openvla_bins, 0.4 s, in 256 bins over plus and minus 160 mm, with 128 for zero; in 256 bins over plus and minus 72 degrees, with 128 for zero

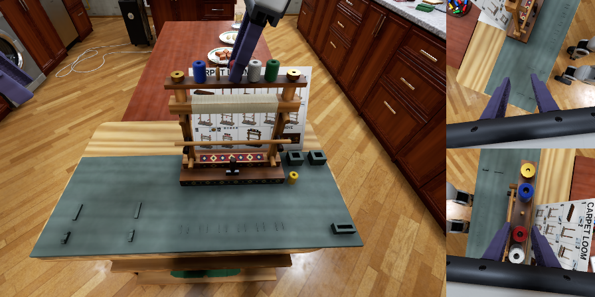R 25 -173 456, -31 64 71, -3 -75 66, 44. L -326 -101 332, 25 51 82, 53 64 -56, 44. Base. Head 0 49. Camera 612, 0 -66 -75

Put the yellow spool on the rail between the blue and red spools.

149 110 97 129 129 130 87 128 128 128 128 128 128 87 128 128 128 128 128
